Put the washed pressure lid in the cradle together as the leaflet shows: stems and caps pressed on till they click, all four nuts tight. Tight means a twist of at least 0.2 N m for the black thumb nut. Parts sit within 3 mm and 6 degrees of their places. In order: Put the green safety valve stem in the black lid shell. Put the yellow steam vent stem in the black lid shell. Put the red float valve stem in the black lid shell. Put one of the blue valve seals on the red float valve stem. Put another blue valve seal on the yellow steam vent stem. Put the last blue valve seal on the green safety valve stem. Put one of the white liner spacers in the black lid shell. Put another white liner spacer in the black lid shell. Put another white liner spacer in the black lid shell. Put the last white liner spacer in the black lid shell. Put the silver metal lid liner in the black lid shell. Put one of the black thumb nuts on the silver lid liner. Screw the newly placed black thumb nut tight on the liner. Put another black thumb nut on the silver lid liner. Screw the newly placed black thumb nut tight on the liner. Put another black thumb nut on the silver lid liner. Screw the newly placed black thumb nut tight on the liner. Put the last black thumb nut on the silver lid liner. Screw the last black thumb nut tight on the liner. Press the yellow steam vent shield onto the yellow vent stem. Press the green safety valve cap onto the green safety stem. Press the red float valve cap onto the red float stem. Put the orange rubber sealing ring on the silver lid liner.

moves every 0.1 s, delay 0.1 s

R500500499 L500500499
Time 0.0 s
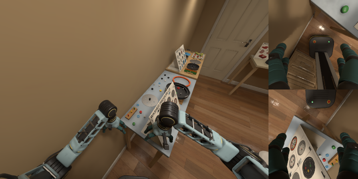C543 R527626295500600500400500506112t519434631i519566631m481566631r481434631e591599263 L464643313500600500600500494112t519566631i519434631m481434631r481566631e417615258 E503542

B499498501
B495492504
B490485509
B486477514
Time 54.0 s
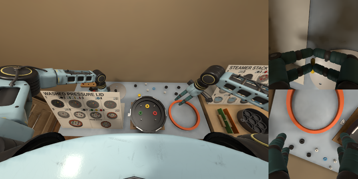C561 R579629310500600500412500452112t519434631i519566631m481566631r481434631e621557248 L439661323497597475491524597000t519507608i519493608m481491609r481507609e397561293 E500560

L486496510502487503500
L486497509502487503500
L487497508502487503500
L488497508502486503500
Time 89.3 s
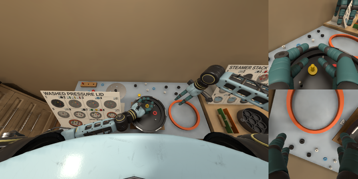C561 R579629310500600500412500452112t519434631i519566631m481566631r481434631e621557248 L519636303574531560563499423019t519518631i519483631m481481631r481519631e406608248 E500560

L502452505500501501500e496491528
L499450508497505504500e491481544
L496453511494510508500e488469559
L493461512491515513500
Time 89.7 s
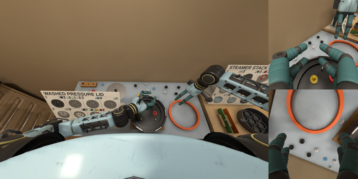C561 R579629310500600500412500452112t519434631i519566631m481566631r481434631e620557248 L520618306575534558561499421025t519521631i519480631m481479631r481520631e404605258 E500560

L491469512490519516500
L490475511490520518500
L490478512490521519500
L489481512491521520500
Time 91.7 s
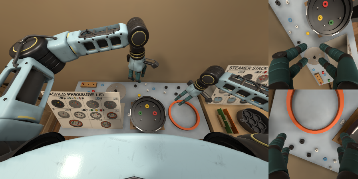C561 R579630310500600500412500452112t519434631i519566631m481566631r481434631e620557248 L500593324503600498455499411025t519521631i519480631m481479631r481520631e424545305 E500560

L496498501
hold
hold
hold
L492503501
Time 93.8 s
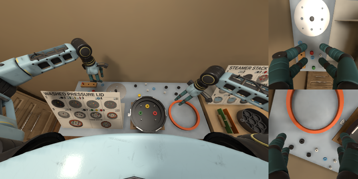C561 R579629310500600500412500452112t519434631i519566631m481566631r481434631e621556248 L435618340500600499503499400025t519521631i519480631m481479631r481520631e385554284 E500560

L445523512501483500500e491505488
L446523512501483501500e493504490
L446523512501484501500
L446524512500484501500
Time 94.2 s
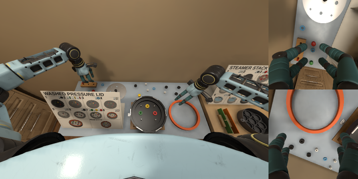C561 R579629310500600500412500452112t519434631i519566631m481566631r481434631e621556248 L416626345501600499524499403025t519521631i519480631m481479631r481520631e381554279 E500560

L446524512500485500500
L446524512501486500500
L446524512501488501500
L450525511501490501500
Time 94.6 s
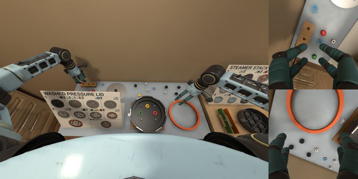C561 R579629310500600500412500452112t519434631i519566631m481566631r481434631e621556248 L396634350501600499541499409025t519521631i519480631m481479631r481520631e381557278 E500560

L456525511501493501500
L469524508
L482521505
L492514501
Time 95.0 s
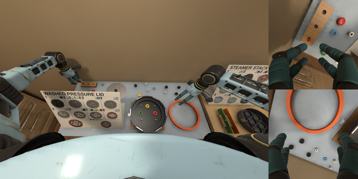C561 R579629310500600500412500452112t519434631i519566631m481566631r481434631e621556248 L382643353501600499548499412025t519521631i519480631m481479631r481520631e385562281 E500560

hold
hold
hold
hold
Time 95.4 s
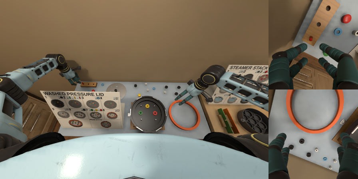C561 R579629310500600500412500452112t519434631i519566631m481566631r481434631e621556248 L381646354500600500548500412025t519521631i519480631m481479631r481520631e386564282 E500560

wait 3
L501499499
hold
hold
L500504501500499500500
L500508502
L500513503500499500500
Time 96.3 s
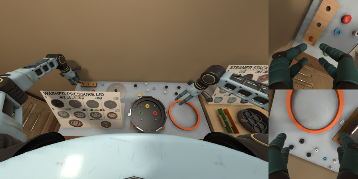C561 R579629310500600500412500452112t519434631i519566631m481566631r481434631e621556248 L381646354500600500548500412025t519521631i519480631m481479631r481520631e387564283 E500560

L500516503500499500500
L500518503
L500518501501499500500
L499515499
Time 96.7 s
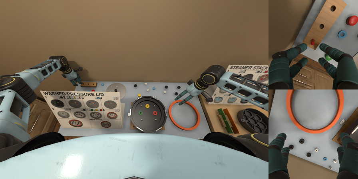C561 R579629310500600500412500452112t519434631i519566631m481566631r481434631e621556248 L381651355501600499549499413025t519521631i519480631m481479631r481520631e391567286 E500560

L499511499
L500507498
hold
hold
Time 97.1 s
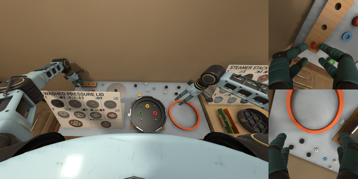C561 R579629310500600500412500452112t519434631i519566631m481566631r481434631e621556248 L381656356501600500550500413025t519521631i519480631m481479631r481520631e394570287 E500560

L500499499
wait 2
L500499499500501500500t500495500i500505500m500504500r500496500
L500499499500502500500
Lt500495500m500504500r500496500
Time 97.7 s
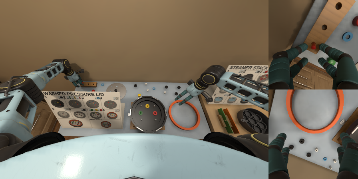C561 R579629310500600500412500452112t519434631i519566631m481566631r481434631e621556248 L381657356501600500549500413021t519518631i519482631m481481631r481519631e394570287 E500560

L500499499t500495500i500505500m500504500r500496500
L500497499t500495500m500504500r500496500
L500495499t500495500i500504500m500504500r500496500
L500491499t500495500i500505500m500504500r500496500
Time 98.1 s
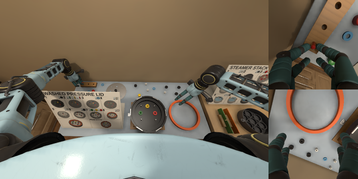C561 R579629310500600500412500452112t519434631i519566631m481566631r481434631e621556248 L380656356501600500548500412009t519512631i519487631m481486631r481514631e394570287 E500560

L500488499t500499500i500500501m500504500r500496500
L500484499i500500499m500504500r500496500e494489499
L502482498i500500499m500504500r500496500
L510481495m500504500r500496500
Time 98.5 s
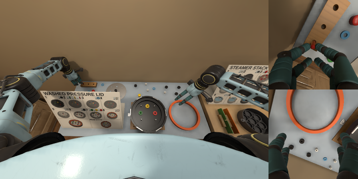C561 R579629310500600500412500452112t519434631i519566631m481566631r481434631e621556248 L381652356500600500548500412009t519511632i519486631m481490631r481510631e392568286 E500560

L522481491m500504500r500496500
L538483486t500498499i500501500m500501500r500499500
L551486481t500494498i500507497m500505497r500494497
L563490478499502500500t500491496i500514494m500511494r500488494
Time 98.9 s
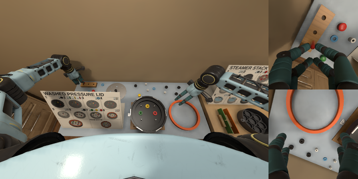C561 R579629310500600500412500452112t519434631i519566631m481566631r481434631e621556248 L389646353500600500548500412008t519510631i519486631m481493631r481507631e386563282 E500560

L569492477499503500500t500490495i500517492m500514492r500485492e496493497
L572493477499505499500i500516493
L572493478499506499500i500516493
L571493478499508499500
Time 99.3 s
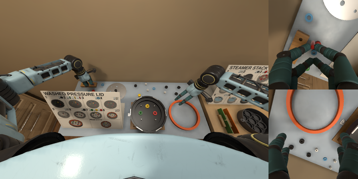C561 R579629310500600500412500452112t519434631i519566631m481566631r481434631e621557248 L412644346499600500545500410005t519509630i519488630m481494630r481505630e383561280 E500560

L571494478500509499500
L570494478500509499500
L569493477500510499500e520503520
L569493477499510499500e524503522
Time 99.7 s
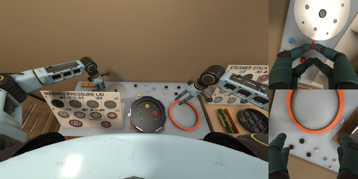C561 R579629310500600500412500452112t519434631i519566631m481566631r481434631e621557248 L437642338500600500535500406005t519509630i519488630m481494630r481505630e387562284 E500560

L569493477499511500500e529504524
L569493478500511500500e534505525
L569494479500511499500e538505525
L569493478500511499500
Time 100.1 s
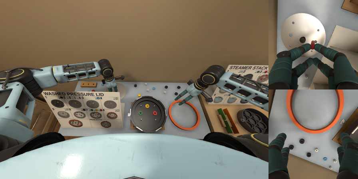C561 R579629310500600500412500452112t519434631i519566631m481566631r481434631e621557248 L461639331499600500523500403005t519509630i519488630m481494630r481505630e396563292 E500560

L569492477500511499500
L569493477500511499500
L568494478500511499500
L568494478500510499500
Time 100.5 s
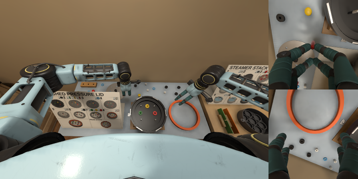C561 R579629310500600500412500452112t519434631i519566631m481566631r481434631e621557248 L482637324500600500511500401005t519509630i519488630m481494630r481505630e412565300 E500560

L568493477500510499500e558503510
L566492472500509499500e559501506
L563492466500509499500e558500502
L556494457501508499500
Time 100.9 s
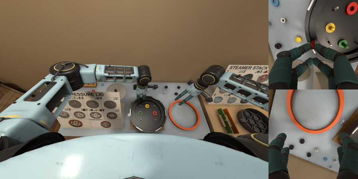C561 R579629310500600500412500452112t519434631i519566631m481566631r481434631e620557248 L509635314500600499498499400005t519509630i519488630m481494630r481505630e432567303 E500560

L547497451501507499500
L534505449501505499500
L522512452500503499500
L511518465
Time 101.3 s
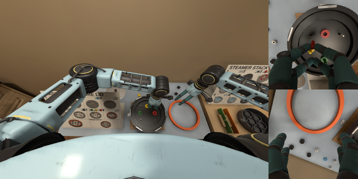C561 R579629310500600500412500452112t519434631i519566631m481566631r481434631e620557248 L525635298500600500490500401005t519509630i519488630m481494630r481505630e448568302 E500560

L505519479
L501514491
hold
L499502499500500500500
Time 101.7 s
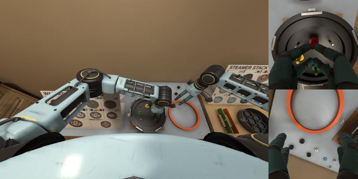C561 R579629310500600500412500452112t519434631i519566631m481566631r481434631e620557248 L527641291500600500489500401005t519509630i519488630m481494630r481505630e452573299 E500560

hold
L499499499
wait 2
L498499499
L497499499
hold
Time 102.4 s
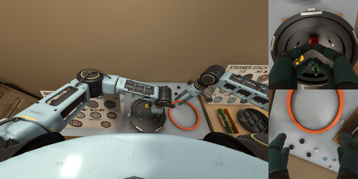C561 R579629310500600500412500452112t519434631i519566631m481566631r481434631e620557248 L527641291500600500489500401005t519509630i519488630m481494630r481505630e452573299 E500560

hold
hold
L498501498t500491497i500518492m500514493
L498503497
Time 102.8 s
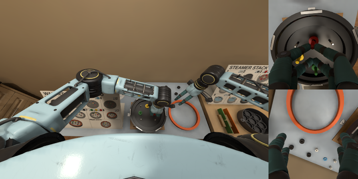C561 R579629310500600500412500452112t519434631i519566631m481566631r481434631e620557248 L527641291500600500489500401005t519509630i519488630m481494630r481505630e452573299 E500560

L498506497t500490496r500485492
L498507498
L499508498
L499508499
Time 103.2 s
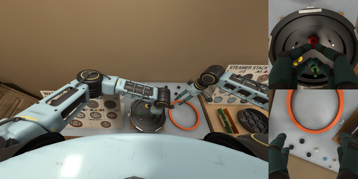C561 R579629310500600500412500452112t519434631i519566631m481566631r481434631e620557248 L526643291500600500489500401005t519509631i519489630m481494630r481505630e451574299 E500560

L499507499
L498506499
hold
L498502499
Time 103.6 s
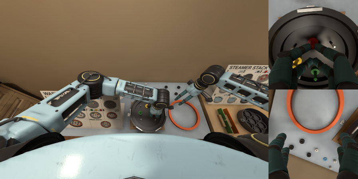C561 R579629310500600500412500452112t519434631i519566631m481566631r481434631e620557248 L526645291500600500489500401004t519509631i519489630m481494630r481505630e452575298 E500560

hold
hold
hold
L499501499
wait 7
R494502504t500512500i500488500m500488500r500512500 L499500499t500495498i500509497m500508497r500492497
R488506510 L499499499t500501500i500501500m500499500r500499500
R479511519500503500500t500511500i500489500m500489500r500511500 L499496499t500502500i500498500m500498500r500502500e501495502
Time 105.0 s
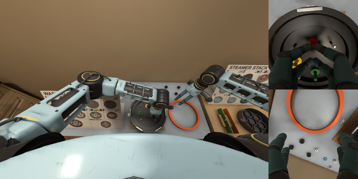C561 R579629310500600500412500452110t519437632i519563632m481563632r481437632e620557249 L526646291500600500489500401005t519509631i519488630m481494630r481505630e451575299 E500560

R472515527501507500500t500511499i500490499m500490499r500510499 L499492499t500504500i500496500m500496500r500504500
R465517533501511500500t500511497i500489499m500489499r500511499 L499486499t500508500i500491500m500491500r500511500
R461518536501513500500t500511492i500489495m500489495r500511495 L497480501m500491500r500511500
R460519537502515500500t500517483i500487487m500487487r500513487 L491477508i500497500m500492500
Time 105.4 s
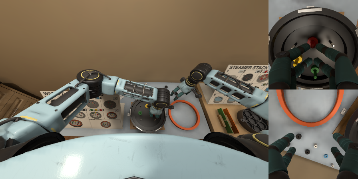C561 R570634319500600500409500458078t519454630i519548631m481548631r481452631e615569258 L526643291500600500489500401014t519514631i519484631m481489630r481510631e451573299 E500560

R460520538502517500500t500515484i500484483m500484483r500516483 L484476517
R460520537502518500500t500511488i500487485m500487485r500513485 L474479530m500497501
R459521536502518500500t500503495i500490489m500490489r500510489 L465483540
R460521536503517499500t500502497i500496495m500496495r500504495 L457488543
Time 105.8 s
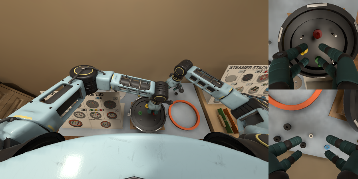C561 R557641332500600500403500477042t519472613i519531616m481531616r481469616e602581271 L522635296500600500489500401023t519519631i519480631m481482630r481518631e446569302 E500560

R461520537503516499500t500502498i500498497m500498497r500502497 L452490542e456486505
R465522535502513500500t500502499i500498499m500497499r500503499 L447491536
R469523531502511500500t500507497i500489495m500489495r500511495 L443490532
R478523522502507500500t500503498i500496498m500496498r500504498 L440490529
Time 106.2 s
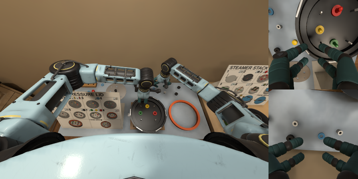C561 R546648344500600501400500494035t519475610i519526611m481526611r481474611e587587281 L509632309500600500489500401022t519519631i519481631m481481631r481518631e431565303 E500560

R486520513t500498500i500502500m500502500r500498500 L439490527
R494513506 L439490526
L439490525e455487485
Rt500499501 L439491524e458486483
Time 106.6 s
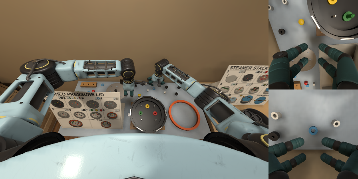C561 R539656352500600502400500502032t519476609i519524609m481523609r481477609e578589285 L486628321501600500489500401022t519519631i519481631m481481631r481518631e413562300 E500560

L439492522
L440494522
L444498520
L457504516
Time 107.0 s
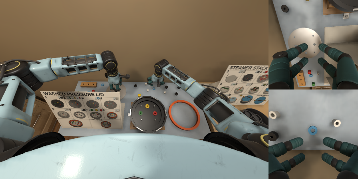C561 R539657352500600503400500502034t519475610i519525610m481525609r481475609e578589285 L465625330501600500489500401022t519519631i519481631m481481631r481518631e398557294 E500560

L472509510
L486508505
L495505501
L499501499
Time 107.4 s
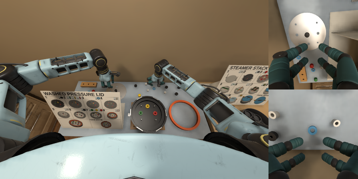C561 R539657352500600503400500502034t519475610i519525610m481525609r481475609e578589285 L453628335500600499489499401022t519519631i519481631m481481631r481518631e393558290 E500560

hold
hold
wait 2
R500499498 L502500499
hold
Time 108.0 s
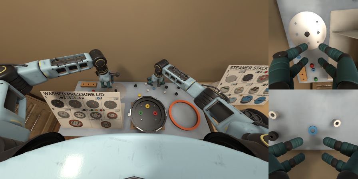C561 R539657352500600503400500502034t519475610i519525610m481525609r481475609e578589285 L452628335500600500489500401022t519519631i519481631m481481631r481518631e392558289 E500560

hold
hold
hold
R500507499500501500500
R500516499
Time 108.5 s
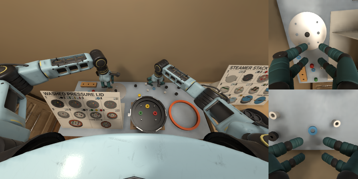C561 R539657352500600503400500502034t519475610i519525610m481525609r481475609e578589285 L453628335500600500489500401022t519519631i519481631m481481631r481518631e393558290 E500560

R501525498500502500500
R501528498
R501524498501501500500
R501518498
